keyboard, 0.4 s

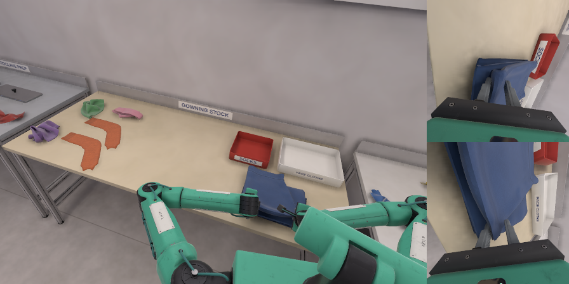R 422 837 574, 20 73 65, 23 -68 69, 30. L 222 837 640, 21 72 65, 22 -69 69, 30. Base. Camera 901, 4 62 78, 100 -7 0

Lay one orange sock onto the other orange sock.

R> a3 r1 s10 k2 L> a2 r1 s10 k1 j1
